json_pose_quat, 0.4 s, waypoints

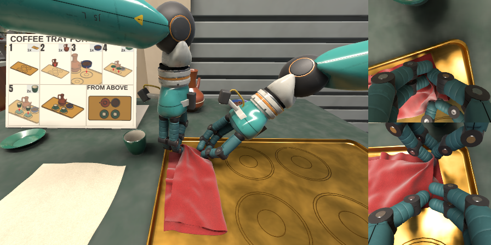R 476 -51 25, 2 68 -74, 100 -2 1, 0, tips 0 -8 145, 12 7 146, -12 6 144. L 487 17 35, 0 0 -100, 92 -39 0, 0, tips 0 6 144, 12 -4 144, -12 -6 146. Base. Head 0 30. Camera 198 0 261, 87 0 -50, 0 -100 0
{"right": {"position": [0.476, -0.051, 0.025], "rotation": [0.252, -0.664, -0.653, -0.261], "gripper": 0.000, "thumb": [0.000, -0.008, 0.145], "index": [0.012, 0.007, 0.146], "middle": [-0.012, 0.006, 0.144]}, "left": {"position": [0.487, 0.017, 0.035], "rotation": [0.002, 0.832, 0.554, 0.000], "gripper": 0.000, "thumb": [0.000, 0.006, 0.144], "index": [0.012, -0.004, 0.144], "middle": [-0.012, -0.006, 0.146]}, "base": [0.000, 0.000, 0.000], "head": [-0.001, 0.521]}

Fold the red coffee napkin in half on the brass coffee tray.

{"right": {"position": [0.475, -0.052, 0.021], "rotation": [0.253, -0.665, -0.653, -0.259], "index": [0.012, 0.006, 0.146], "middle": [-0.012, 0.008, 0.146]}, "left": {"position": [0.488, 0.026, 0.035], "rotation": [0.002, 0.754, 0.656, 0.001], "thumb": [0.000, -0.001, 0.141], "index": [0.012, -0.003, 0.144], "middle": [-0.012, 0.000, 0.144]}, "head": [0.000, 0.520]}
